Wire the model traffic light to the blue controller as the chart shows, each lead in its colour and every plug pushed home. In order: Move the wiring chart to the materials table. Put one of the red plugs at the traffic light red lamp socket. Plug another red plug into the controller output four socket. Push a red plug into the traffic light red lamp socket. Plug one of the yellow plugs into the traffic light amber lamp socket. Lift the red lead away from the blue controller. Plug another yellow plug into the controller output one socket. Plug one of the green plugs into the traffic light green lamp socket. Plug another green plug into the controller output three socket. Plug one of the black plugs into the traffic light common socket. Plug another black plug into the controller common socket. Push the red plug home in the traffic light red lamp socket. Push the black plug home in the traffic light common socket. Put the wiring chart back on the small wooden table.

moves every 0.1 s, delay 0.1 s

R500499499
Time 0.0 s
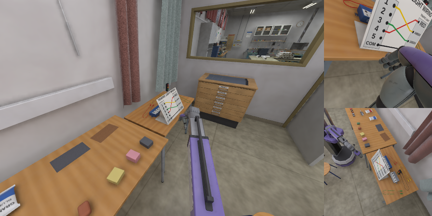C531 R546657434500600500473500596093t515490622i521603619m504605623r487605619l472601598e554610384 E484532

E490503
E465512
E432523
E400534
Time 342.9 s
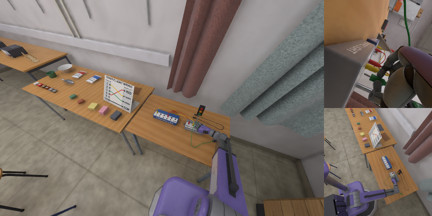C548 R582712389487529595401495487000t518536604i519558604m507533578r492530570l483531562e605683328 E523549

R500501499
hold
R501501499
hold
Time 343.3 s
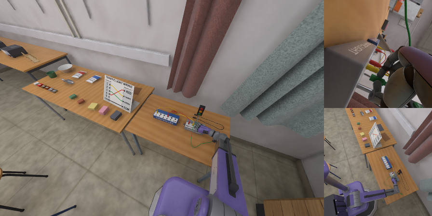C548 R582713389487529595401495487000t518536604i519558604m507533578r492530570l483531562e605683328 E523549

R501501499
hold
R500501500
hold
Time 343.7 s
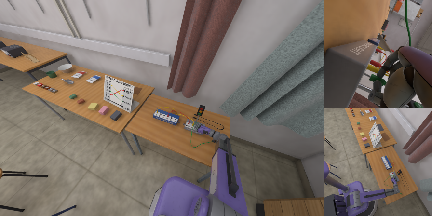C548 R583714389487529595401495487000t518536604i519558604m507533578r492530570l483531562e605684328 E523549

R500501499
hold
R501501499
hold
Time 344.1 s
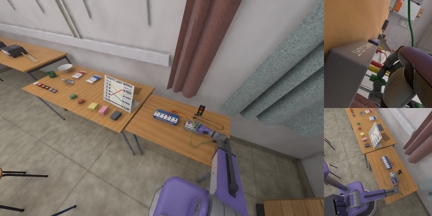C548 R582714389487529595401495488000t518536604i519558604m507533578r492530570l483531562e605684328 E523549

R500501500
hold
hold
hold
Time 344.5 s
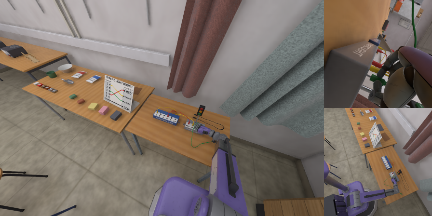C548 R582715389487529595401495488000t517536604i519558604m507533578r492530570l483531562e605685328 E523549

hold
R500501499t501503497i501496498m500500498r500500498l501500500
R500502499i501495498m500499496r500500496l501500498
R500503500t501504497m500499496l501500497
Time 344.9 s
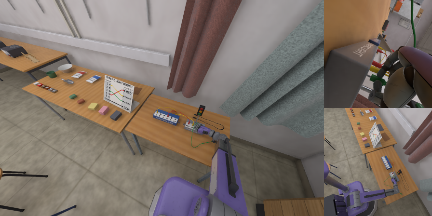C548 R582715389487529595401495488000t517536603i519558604m507533578r492530570l483531562e605685328 E523549

Ri501494497m500499496r500499496
R501503500m500500496r500500496l500500498
Rl500500498
R500503500
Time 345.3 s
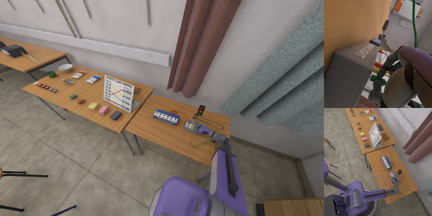C548 R582716389487529595401495488000t518537604i519558604m507532573r492529566l483531559e605686328 E523549

R500503500
hold
hold
hold
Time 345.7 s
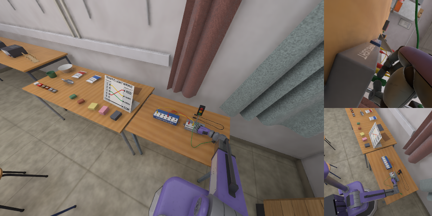C548 R582716389487529595401495488000t518537604i519558604m507533571r492529564l483531557e605686328 E523549

hold
R500500500t500503498i500496498m500500499
R500499500t500501500i500499500m500500499
Rt500499500i500501500m500500501
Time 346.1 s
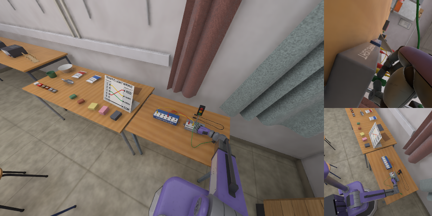C548 R582716389487529595401495488000t518537604i519558604m507533571r492529564l483531557e605686328 E523549

Rm500500501
R501497501t500498500i500502500
R500495502t500498500
R500493503t500496501i499504501
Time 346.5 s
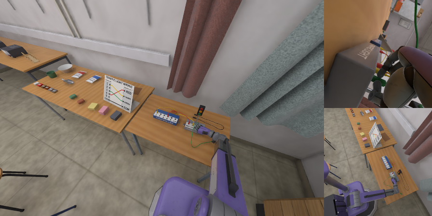C548 R582716389487529595401495488000t518536604i519559604m507533571r492529564l483531557e605686328 E523549

R500494503t500494501i498508501m500501503r500500504l500500505
R500496502i499508501m499502510r499501507
Rt500497499i500504500m500501507r499500506l500501510
Rm500500508
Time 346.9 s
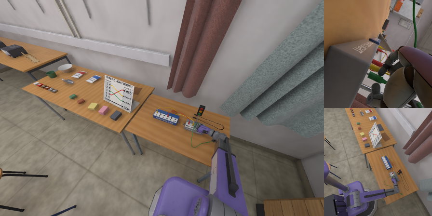C548 R582714390487529595401495487005t518530605i518566605m507534575r492529568l482530560e605685329 E523549

Ri500498500m500502507r500501503
Rm499502507r500501503l500502504
Rt500503501i500497500r500501505l500501505
Rt500505500i501495499
